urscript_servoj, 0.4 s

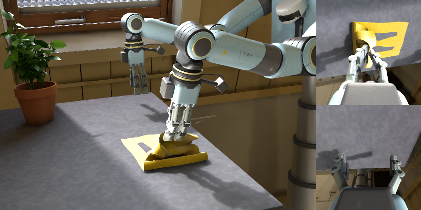R joints 58 -11 52 -6 -109 7, 632 -136 57, 0 0 -100, 0 -100 0, 104. L joints 57 16 52 25 -100 -6, 661 339 63, 17 -24 -96, -1 -97 24, 3. Torso joints 463. Camera 909 1121 380, -26 -92 -28, -96 28 -5
servoj([1.0082, -0.1891, 0.9152, -0.1117, -1.8992, 0.1222]) # right
rq_move(0) # right
servoj([0.9991, 0.2740, 0.9010, 0.4351, -1.7495, -0.0965]) # left
rq_move(248) # left
set_torso([0.463])

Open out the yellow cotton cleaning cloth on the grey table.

servoj([1.0007, 0.1566, 1.0365, 0.0842, -1.8434, -0.1228]) # left
rq_move(254) # left
